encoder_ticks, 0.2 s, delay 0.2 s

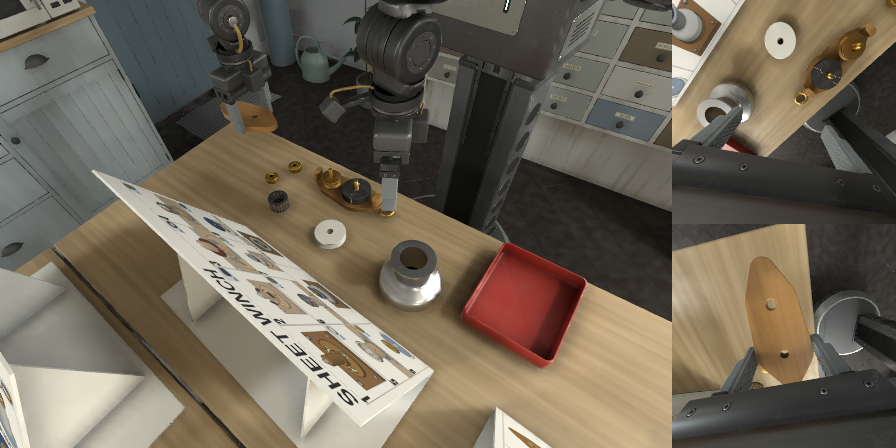R joints 116 31 -126 114 -62 12 -112, 489 -247 94, 0 0 -100, -98 -18 0, 73. L joints 116 16 -113 114 -66 17 134, 463 116 137, 0 0 -100, -79 -61 0, 110. Torso joints 723. Base. Camera 795 387 546, -39 -50 -78, -73 68 -8
3364,2402,620,3341,1343,2182,774,73,3367,2227,766,3345,1293,2240,3574,110,723,0,0,2048

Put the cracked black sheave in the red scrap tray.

3366,2402,621,3342,1342,2183,776,63,3335,2136,759,3312,1325,2214,3479,82,723,0,0,2048
